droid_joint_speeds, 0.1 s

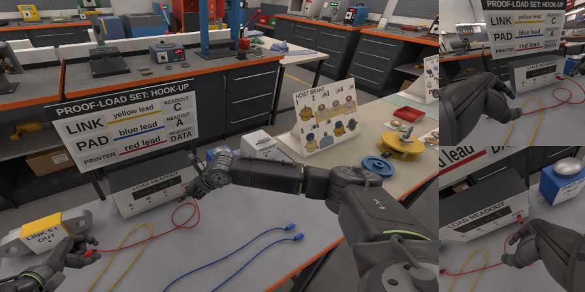R joints 51 50 -67 99 60 -51 107, 556 -147 968, 5 79 -61, 69 -47 -55, 12, tips 13 22 105, 13 56 105, 6 37 62, -8 34 55, -18 33 50. L joints 69 58 -103 118 1 -30 122, 496 102 987, 14 -61 -78, -98 0 -17, 11, tips 13 -22 104, 13 -56 105, 5 -36 63, -8 -33 56, -18 -33 50. Torso joints 827. Base. Head -29 38. Camera 129 -42 1509, 69 -38 -62, -49 -87 0

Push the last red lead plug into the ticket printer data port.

[0.11, -0.17, -0.20, 0.14, -0.41, 0.04, -0.22, 0.85, 0.000, 0.000, 0.000, 0.000, 0.000, 0.000, 0.000, 0.000, 0.000, 0.000, 0.000, 0.000, 0.000, 0.000, 0.000, -0.02, -0.01, 0.01, -0.01, -0.02, 0.00, 0.01, 0.87, 0.000, 0.000, 0.000, 0.000, 0.000, 0.000, 0.000, 0.000, 0.000, 0.000, 0.000, 0.000, 0.000, 0.000, 0.000, 0.006, 0.000, 0.000, 0.00, 0.00, 0.00]
